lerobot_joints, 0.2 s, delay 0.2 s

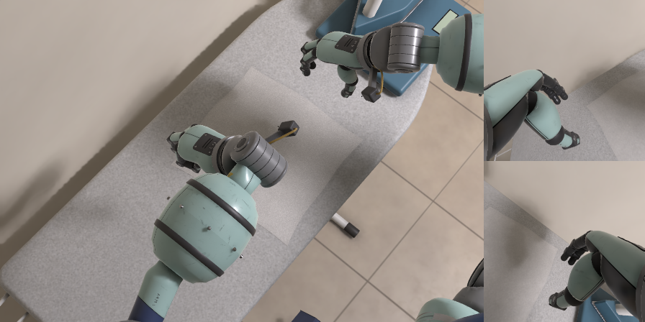R joints -14 110 17 118 86 -52 38, 499 -388 1012, -1 0 -100, 100 5 -1, 63, tips 15 9 125, 24 87 126, 6 88 125, -10 40 65. L joints 97 1 -78 87 58 -101 84, 545 -111 1046, 1 1 -100, -100 -7 -1, 63, tips 15 -9 125, 24 -87 126, 6 -87 125, -10 -40 65. Torso joints 339. Camera 202 273 2266, 23 -32 -92, -76 -65 4
{"right_j1.pos": -14.5, "right_j2.pos": 109.8, "right_j3.pos": 17.4, "right_j4.pos": 117.6, "right_j5.pos": 86.1, "right_j6.pos": -51.8, "right_j7.pos": 37.8, "right_grip.pos": 66, "right_thumb_x.pos": 15.2, "right_thumb_y.pos": 9.3, "right_thumb_z.pos": 124.8, "right_index_x.pos": 23.8, "right_index_y.pos": 87.3, "right_index_z.pos": 125.6, "right_middle_x.pos": 6.0, "right_middle_y.pos": 87.9, "right_middle_z.pos": 125.1, "right_ring_x.pos": -10.1, "right_ring_y.pos": 40.0, "right_ring_z.pos": 65.0, "left_j1.pos": 97.2, "left_j2.pos": 0.6, "left_j3.pos": -78.4, "left_j4.pos": 87.4, "left_j5.pos": 57.7, "left_j6.pos": -100.9, "left_j7.pos": 84.0, "left_grip.pos": 66, "left_thumb_x.pos": 15.2, "left_thumb_y.pos": -9.1, "left_thumb_z.pos": 124.8, "left_index_x.pos": 23.8, "left_index_y.pos": -87.3, "left_index_z.pos": 125.6, "left_middle_x.pos": 5.8, "left_middle_y.pos": -87.5, "left_middle_z.pos": 125.1, "left_ring_x.pos": -9.9, "left_ring_y.pos": -40.0, "left_ring_z.pos": 65.0, "t1.pos": 338.9}

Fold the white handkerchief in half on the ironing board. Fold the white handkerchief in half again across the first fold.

{"right_j1.pos": -30.0, "right_j2.pos": 115.9, "right_j3.pos": 20.3, "right_j4.pos": 116.3, "right_j5.pos": 77.7, "right_j6.pos": -39.2, "right_j7.pos": 47.0, "right_grip.pos": 73, "right_thumb_x.pos": 15.3, "right_thumb_y.pos": 4.3, "right_thumb_z.pos": 124.8, "right_index_x.pos": 23.7, "right_index_y.pos": 89.3, "right_index_z.pos": 125.6, "right_middle_x.pos": 6.0, "right_middle_y.pos": 89.9, "right_middle_z.pos": 125.8, "right_ring_x.pos": -10.1, "right_ring_y.pos": 40.0, "right_ring_z.pos": 66.6, "left_j1.pos": 94.7, "left_j2.pos": -5.2, "left_j3.pos": -88.4, "left_j4.pos": 86.5, "left_j5.pos": 56.6, "left_j6.pos": -95.7, "left_j7.pos": 95.1, "left_grip.pos": 73, "left_thumb_x.pos": 15.3, "left_thumb_y.pos": -4.3, "left_thumb_z.pos": 124.8, "left_index_x.pos": 23.7, "left_index_y.pos": -88.8, "left_index_z.pos": 125.6, "left_middle_x.pos": 5.8, "left_middle_y.pos": -89.5, "left_middle_z.pos": 125.8, "left_ring_x.pos": -9.9, "left_ring_y.pos": -40.1, "left_ring_z.pos": 66.5, "t1.pos": 338.9}
